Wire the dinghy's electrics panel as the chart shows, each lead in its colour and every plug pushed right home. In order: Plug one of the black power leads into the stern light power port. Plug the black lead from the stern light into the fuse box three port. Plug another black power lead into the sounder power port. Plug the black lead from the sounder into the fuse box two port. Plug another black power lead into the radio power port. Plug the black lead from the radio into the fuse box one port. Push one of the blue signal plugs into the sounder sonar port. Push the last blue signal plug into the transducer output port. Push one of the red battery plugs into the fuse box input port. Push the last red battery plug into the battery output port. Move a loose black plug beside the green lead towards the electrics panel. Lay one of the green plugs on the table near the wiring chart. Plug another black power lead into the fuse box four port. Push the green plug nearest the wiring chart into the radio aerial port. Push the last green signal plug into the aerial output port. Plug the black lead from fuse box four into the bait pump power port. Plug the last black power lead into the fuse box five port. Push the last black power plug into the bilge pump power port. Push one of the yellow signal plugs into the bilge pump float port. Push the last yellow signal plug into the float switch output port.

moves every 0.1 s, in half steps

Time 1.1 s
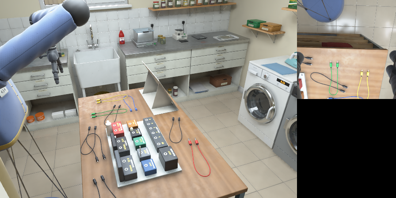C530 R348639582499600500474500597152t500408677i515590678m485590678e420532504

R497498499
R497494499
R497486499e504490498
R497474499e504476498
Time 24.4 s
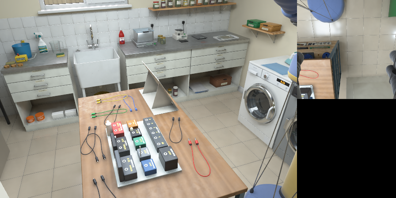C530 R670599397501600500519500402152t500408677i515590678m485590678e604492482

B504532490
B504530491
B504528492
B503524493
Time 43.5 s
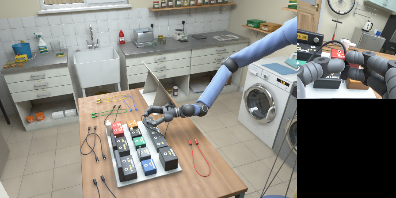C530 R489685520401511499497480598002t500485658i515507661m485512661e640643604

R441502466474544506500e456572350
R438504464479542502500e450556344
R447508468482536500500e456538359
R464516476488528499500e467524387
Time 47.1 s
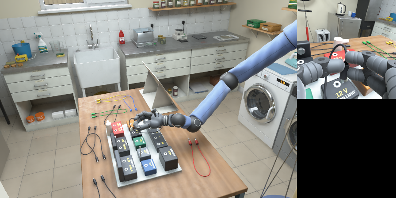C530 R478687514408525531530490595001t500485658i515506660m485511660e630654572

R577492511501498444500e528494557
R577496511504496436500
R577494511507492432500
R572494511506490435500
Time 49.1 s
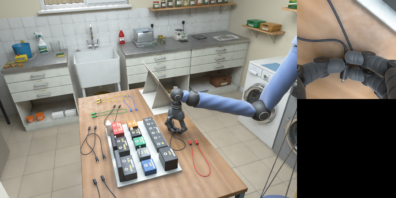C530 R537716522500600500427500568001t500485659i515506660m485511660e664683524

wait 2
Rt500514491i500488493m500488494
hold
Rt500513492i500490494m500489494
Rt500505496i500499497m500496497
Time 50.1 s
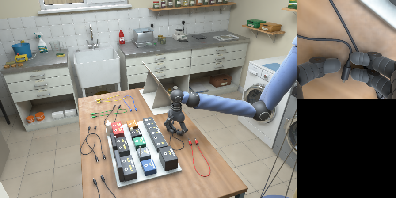C530 R537718522499600500427500568019t500477659i515517658m485520659e665683524

Rt500498500i500510502
Ri500507502
hold
hold
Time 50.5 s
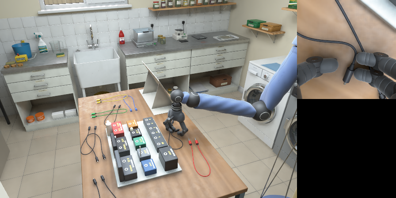C530 R537718522499600500427500568027t500475658i515525659m485524660e665683524

hold
Ri500502502
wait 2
Ri500501502
hold
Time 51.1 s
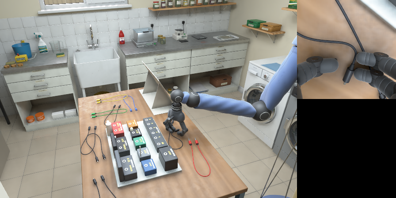C530 R537718522499600500427500568027t500475659i515525660m485524660e665683524

hold
R502498499499506498500
R501496502499510498500i500501501
R502496504502512499500i500501501
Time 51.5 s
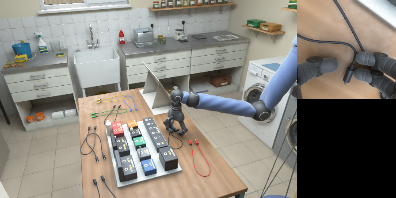C530 R537718522500600499430500572026t500475659i515524661m485524660e664683524

R502494504502512499500i500500501
R502496504500512500500
R502496504500512500500i500499500
R502496504500512500500
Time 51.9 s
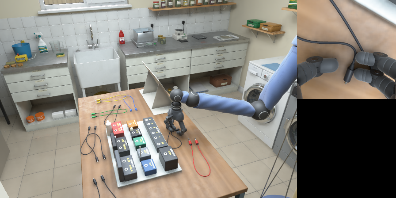C530 R537717524500600500437500578026t500475659i515524661m485524660e664683526

R502498504500512500500i500499499
R502498504500514500500
R502498504500514500500
R502502504500512500500
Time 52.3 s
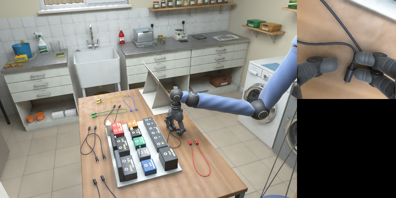C530 R537718525500600500446500584026t500475659i515523660m485524660e664683527

R501504502501510502500
R501504502i500501501
R503502501
Ri500504502
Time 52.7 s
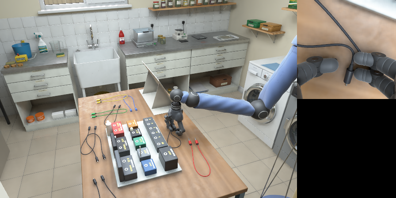C530 R536718525499600500448499586024t500475659i515521658m485524660e664683528

hold
R504498498i500505503
R504482500
R507462501500502500500i500505503
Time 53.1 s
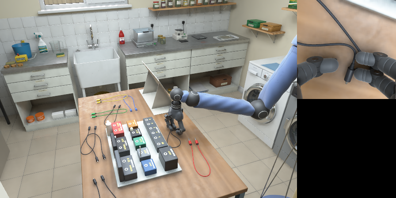C530 R537716526499600500449499586026t500475659i515525661m485524660e664683528

R516452505500506504500i500501500
R528454511500510509500i500499499
R537458515499512512500i500498499
R537462517499512512500
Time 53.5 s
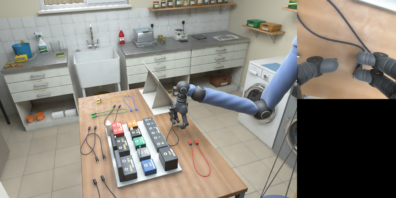C530 R543706529491600500456496590026t500475658i515524660m485524660e670685530

R533468517499512512500
R527474514500510509500e530510501
R517486507500506504500e514506497
R506492499
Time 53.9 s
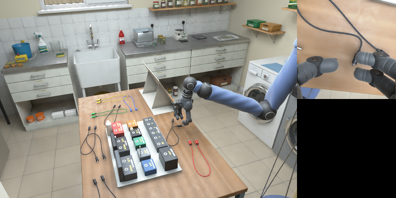C530 R547702531485599500462494592026t500475659i515524660m485524660e677687531

hold
hold
hold
hold
R495514509499512494500
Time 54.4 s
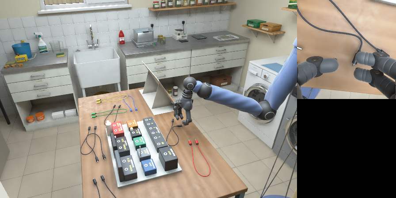C530 R547702531486599500462494592026t500475659i515524660m485524660e677687531

R486532520498522487500
R479540526497528486500
R481542525499530485500
R490538516499520489500
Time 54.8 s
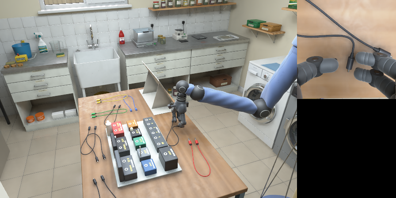C530 R543711537497600500481499598026t500475659i515524660m485524660e670685534

R497530508499510494500
R503526501
R504522498
R504514498501500502500
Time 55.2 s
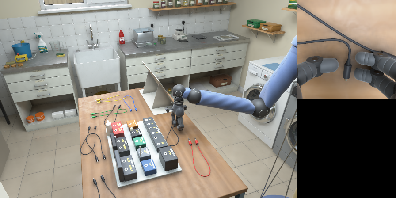C530 R543718538500600500485500599026t500475659i515524660m485524660e669685534

hold
Rm500500501
hold
Rt500503500i500496500m500496500
R501500497t500504500m500495500
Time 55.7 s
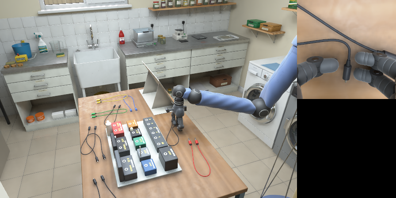C530 R543718538500600500485500599023t500476658i515522660m485522660e669685534

Rt500504500i500495500
Rt500503500i500496500m500496500
Rt500503501i500496501m500496501
Ri500496501m500496501
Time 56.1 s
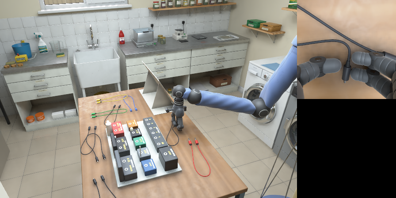C530 R542718538500600500485500599014t500480658i515517660m485517660e669685534

Rt500503501i500496501m500496501
Rt500504500i500495500m500495500
Rt500504500i500495500m500495500
Rt500504500i500495500m500495500
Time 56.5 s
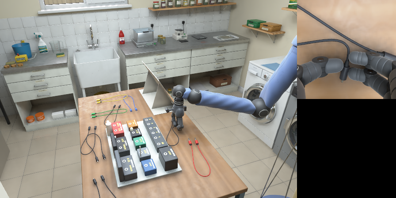C530 R542718538500600500485500599007t500483659i515512660m485513660e669685534

Rt500499500i500495500m500501500
Ri500495500m500501500
Ri500494499
Ri500494500
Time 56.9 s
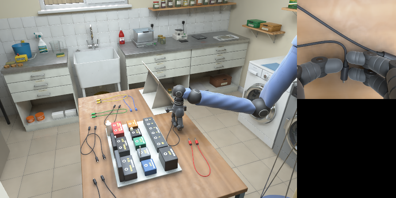C530 R542718538499600500485500599006t500482659i515508660m485514660e669685534

Ri500495500
Rt500502500i500499500m500499500
Rt500507497i500496497m500495498
Rt500512494i500493495m500491496
